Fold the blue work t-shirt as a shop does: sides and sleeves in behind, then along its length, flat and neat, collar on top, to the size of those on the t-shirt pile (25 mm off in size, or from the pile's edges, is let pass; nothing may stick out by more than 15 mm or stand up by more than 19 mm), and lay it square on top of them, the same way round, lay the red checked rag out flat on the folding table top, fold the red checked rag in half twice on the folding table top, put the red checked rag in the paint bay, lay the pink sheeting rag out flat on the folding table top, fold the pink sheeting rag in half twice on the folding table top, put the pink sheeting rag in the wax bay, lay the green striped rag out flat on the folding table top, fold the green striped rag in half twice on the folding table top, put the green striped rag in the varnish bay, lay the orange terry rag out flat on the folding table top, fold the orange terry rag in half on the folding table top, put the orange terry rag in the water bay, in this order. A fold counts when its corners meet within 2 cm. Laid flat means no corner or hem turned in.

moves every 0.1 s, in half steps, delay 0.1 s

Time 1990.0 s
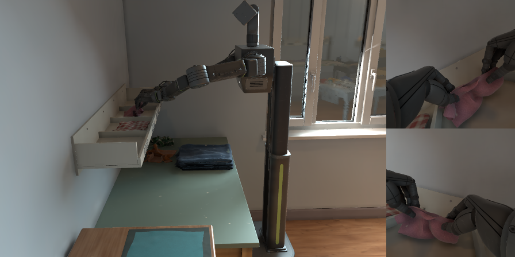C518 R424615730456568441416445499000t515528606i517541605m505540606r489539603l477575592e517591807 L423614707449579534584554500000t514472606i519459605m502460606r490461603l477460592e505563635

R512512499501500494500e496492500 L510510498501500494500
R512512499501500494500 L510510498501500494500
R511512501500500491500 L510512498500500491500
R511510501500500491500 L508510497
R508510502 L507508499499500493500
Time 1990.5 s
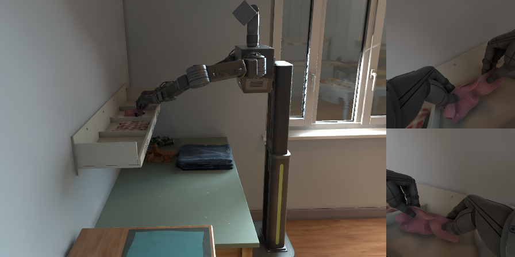C518 R425617730460570441414450499000t515528606i517541605m505540606r489539603l477575592e516589808 L425617707453581534587550501000t514472606i519459605m502460606r490461603l477460592e505562635

R506506501500500496500
L504502500
R504500502 L504500500501500498500
hold
hold
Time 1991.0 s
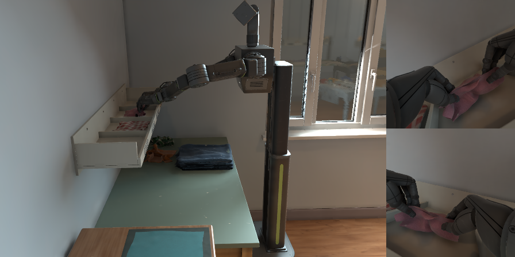C518 R426618730461571441413451499000t515528606i517541605m505540606r489539603l477575592e516589808 L425618707455583534588548501000t514472606i519459605m502460606r490461603l477460592e505562635

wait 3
R504500500501500498500 L505500498
R507502499500500496500 L508502497501500498500
R510504498 L510504498500500496500
R512504497501500494500 L510506498
R514506498501500494500 L512506499499500493500
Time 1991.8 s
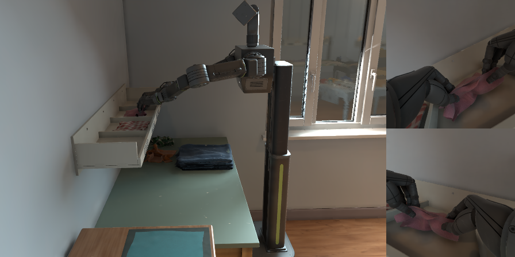C518 R427619730463572441411454499000t515528606i517541605m505540606r489539603l477575592e516588809 L426619707457583534589546501000t514472606i519459605m502460606r490461603l477460592e505562635

R514506498499500493500 L513508500
R514508498499500493500 L513508500499500493500
R514508498499500493500 L513510500501500494500
R512508499501500494500 L512510499501502494500
R512508499501500494500 L512508499501502494500
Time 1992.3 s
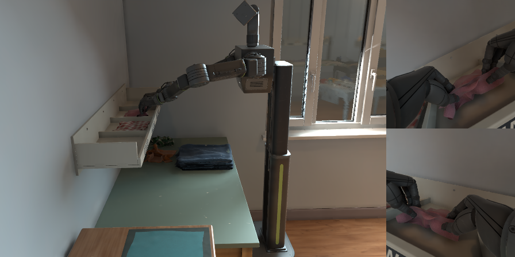C518 R429621729467573441409458499000t515528606i517541605m505540606r489539603l477575592e516588810 L428621707460585534591542501000t514472606i519459605m502460606r490461603l477460592e505562635

R512508499502500492500 L512508499499500493500
R513510500 L513508500499500493500
R513508501501500494500 L513508500e497490505
R511506501 L511506501500500496500e497494505
R508504502500500496500
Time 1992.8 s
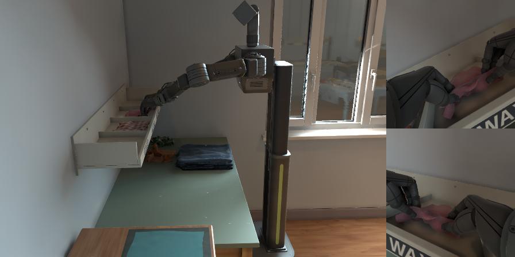C518 R431623729470575441407462499000t515528606i517541605m505540606r489539603l477575592e516587810 L431623707464587534593538500000t514472606i519459605m502460606r490461603l477460592e505561635

L504502500
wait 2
L503498499
hold
Li497513494
R502498501499500502500t499517493i500494497m499499498r500503500l500498500 Lt501481493i498506497m501501498r499495500l498495501
Rt498502498i501509501m499512500r499512501l500493501 L505496498501500498500t500497498i500492501m501489500r499487501l498488501
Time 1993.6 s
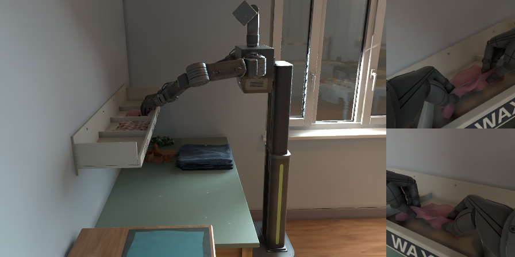C518 R432623730471575441407463499000t515528606i517541605m505540606r489540603l477574592e516586810 L431623707465587534593537500000t514471606i519458605m502460606r489461603l477459592e505561635

R505498504t498491499i501518500m499521501r500521500l501489500 L508494497t499509499i499482501m500481501r499481500l499478501
R506496505t498487500i500517500m499516500r499520501l502489499 L511494496t499513499i499482499m501485499r500486500l500482500
R510494507i500514499m499511499r500509499l501493499 L512494493t499513500m501487499r501493499l501491499
R512494508t500494500i500506500m500504499r501504499l499501499 L513494491t499506500i499495499m501494499r501494499l502496499
R513492506t500499500i500502500l499502499 L513492491i500499500m501497500l501498499
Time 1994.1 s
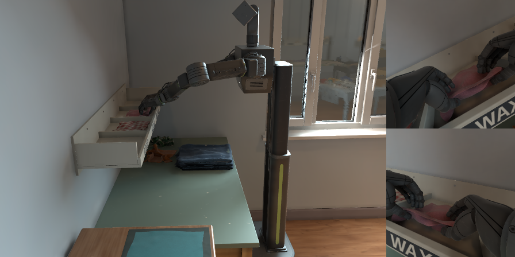C518 R432623731470575441407462499029t513518605i518560605m503560605r489559603l478561592e517586812 L432622706465587534593537501029t513482604i517439605m503441605r489443602l476439592e506560633

R511492505 L511492494
R509492504i500499500 L511492496
hold
R506496501
hold
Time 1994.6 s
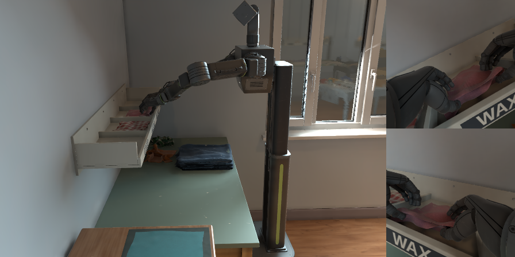C518 R434622732470575441407462499030t513518605i518561605m504561605r490561602l477563591e518586813 L434621705465587534593537501031t512482604i518439605m504439605r489439602l477437592e506559632

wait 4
L503498499
R502498501 L504498497
R505496504 L503496493
R507494510 L504494486501500503500
R509490518 L505492480
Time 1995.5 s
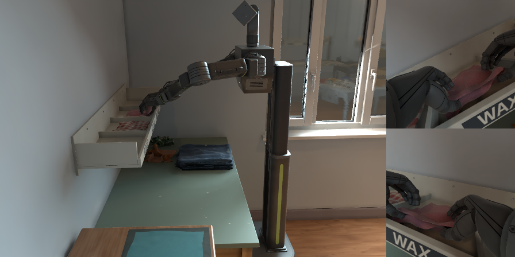C518 R434622732470575441407463499030t513518605i518561605m504561605r490561602l477563591e518586814 L434621704465587534593537501031t512482604i518439605m504439605r489439602l477437592e507559631

R511486525 L508488473
R512482532 L509484467501500498500
R513478533502500496500e508488517 L510478465500500496500e513474477
R511474534501500494500e503456526 L509472467501500494500e511464481
R508468530502500492500 L507468470500500491500
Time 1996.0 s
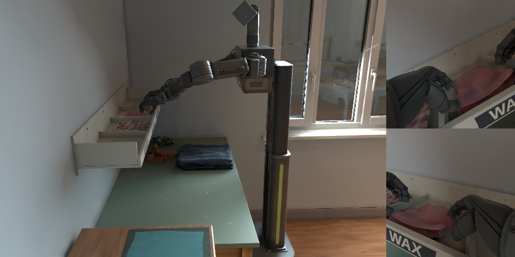C518 R436618738471576441407464499030t513518605i518561605m504561605r490561602l477563591e521582819 L435618698466588534593536501031t512482604i518439605m504439605r489439602l477437592e510556626

R503462526501500489500 L502462472500500491500
R500458524500500487500 L497458474499500488500
R496458518500500487500 L492456479500500487500
R492456516500500487500 L489454482499500484500
R488458512500500485500 L484454486499500484500e500450513
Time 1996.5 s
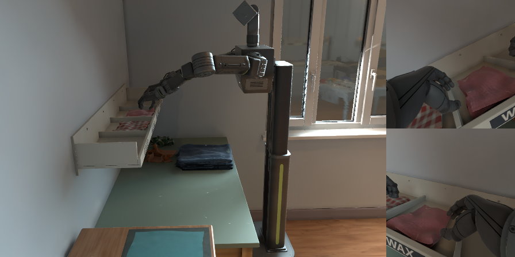C518 R435610743478578441404472499030t513518605i518561605m504561605r490561602l477563591e519569822 L434610693474590534596528501031t512482604i518439605m504439605r489439602l477437592e512546624

R484458510500500485500 L483456490500500485500e499458517
R483462508500500485500 L484462492500500487500e499464517
R487468505501500489500 L486468496501500489500e497474516
R490474502502500492500 L490474498499500493500e496484514
R494484499 L494484499500500496500e496496509
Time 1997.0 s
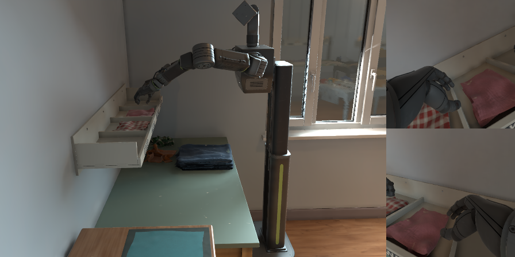C518 R432603745485580441402481499030t513518605i518561605m504561605r490561602l477563591e516558820 L431602692483592534598518501031t512482604i518439605m504439605r489439602l477437592e512539627

R498490499
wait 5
R504500497
hold
hold
hold
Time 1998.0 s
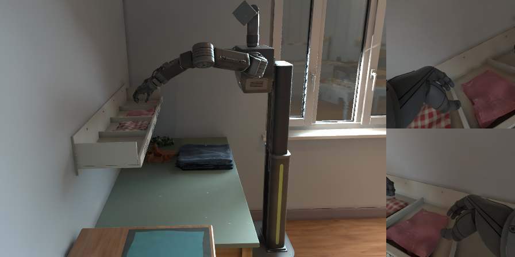C518 R431602745486580442402482499030t513518605i518561605m504561605r490561602l477563591e516557820 L430602692483592534598518501031t512482604i518439605m504439605r489439602l477437592e512539627

L503500499499502502500
L501502498499506502500
L497506496499512506500
L493508497500518509500
R503500499 L489510495500522513500
L486512493500526515500
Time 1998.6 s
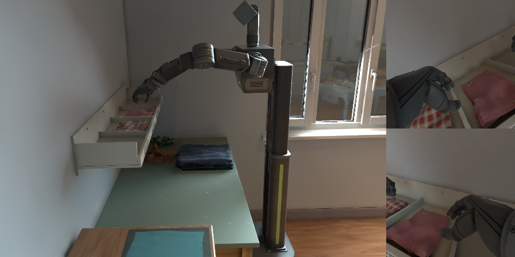C518 R431602745486580442402482499030t513518605i518561605m504561605r490561602l477563591e516557820 L429603691483592535598521493031t512482604i518439605m504439605r489439602l477437592e512540626

L486512493499530517500
L485512495498530519500
L486512496498530519500
L486510496500530520500
L486510493500530518500
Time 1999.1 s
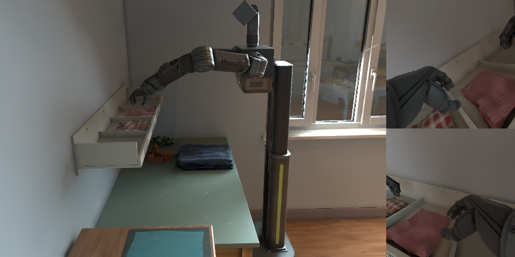C518 R431603744486580442402482499030t513518605i518561605m504561605r490561602l477563591e516557820 L425605690479590538591532473031t512482604i518439605m504439605r489439602l477437592e511544626

L486512493499530517500
L485512495499530517500
L485512495499530517500
L486514498499530517500
L485514495498530519500e482538525
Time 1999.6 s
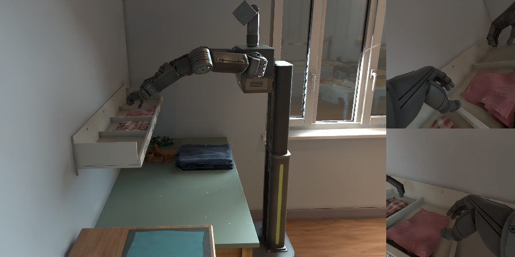C518 R431603745486580442402482499030t513518605i518561605m504561605r490561602l477563591e516557820 L421608690477587543577543453031t512482604i518439605m504439605r489439602l477437592e508546630

L485512495500530520500e483546523
L485512495500530518500e482554525
L485512495499530517500e483558527
L486514493499530517500e483562536
L486516493498530519500e484566543
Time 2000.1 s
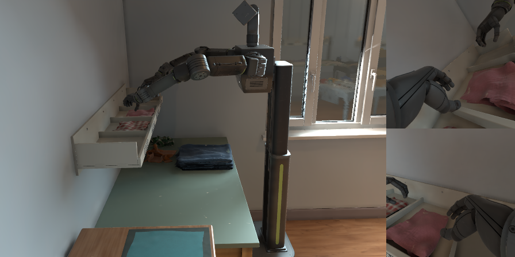C518 R431603745486580442402482499030t513518605i518561605m504561605r490561602l477563591e516557820 L417611689476585547558552437031t512482604i518439605m504439605r489439602l477437592e505555635

L485514495499530517500e483570560
L486512496499528517500e482576571
L488510497500524513500e486580591
Re496492494 L495508496499516511500e489570585
L503504499499510506500e495554573
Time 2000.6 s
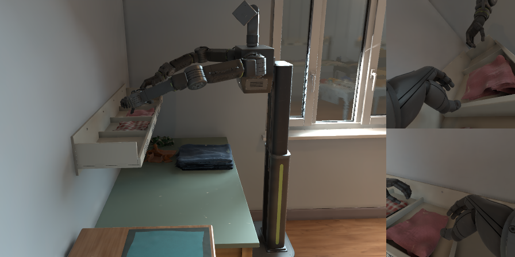C518 R431603744486580442402482499030t513518605i518561605m504561605r490561602l477563591e516557820 L413614688476583551540556428031t512482604i518439605m504439605r489439602l477437592e502569648

hold
hold
hold
hold
hold
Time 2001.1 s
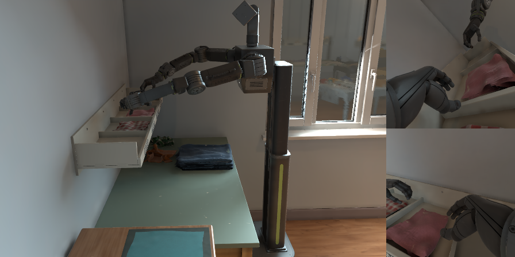C518 R431603745486580442402482499030t513518605i518561605m504561605r490561602l477563591e516556820 L413614688476582551537557426031t512482604i518439605m504439605r489439602l477437592e501573653

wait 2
Lt500503500i500497500m500497500r500497500l500497500
L509496504496498503500t500505500i500495500m500495500r500495500l500495500
L512494508494498504500
L515494511493496506500
L516494512491496505500
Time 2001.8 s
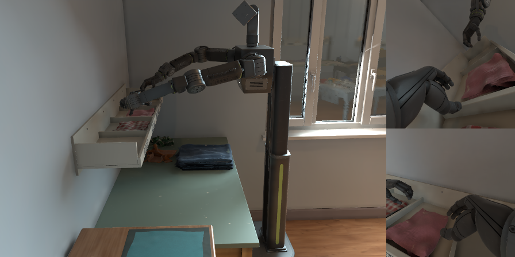C518 R431603745486580441402482499030t513518605i518561605m504561605r490561602l477563591e516556820 L413614689475583549537556425039t512487604i518435605m504435605r489434602l477433592e502568647

L516494512491496505500
L516496514489496506500
L513496515489496506500e502486481
L513498515489496506500e502486486
L511498514490496507500
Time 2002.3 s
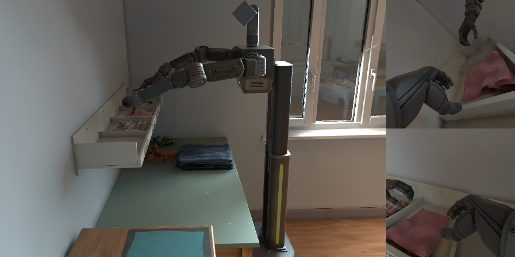C518 R431603745486580441402482499030t513518605i518561605m504561605r490561602l477563591e516556820 L415614692470586542537551423040t512487604i518434605m504434605r489434602l477432592e503561640

L511498514490496507500
L513500515490496507500
L513498515489496504500
L511498514489496504500
L511498514489496504500
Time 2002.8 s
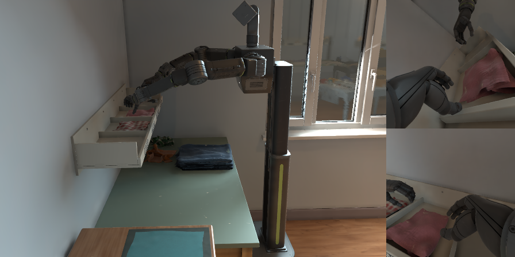C518 R431603745486580442402482499030t513518605i518561605m504561605r490561602l477563591e516556820 L416614695465587534538546420040t512487604i518434605m504434605r489434602l477432592e504557638

L510498516490496507500
L511498514490496507500
L511498514490496507500
L511498514491496505500
L510498516491496505500
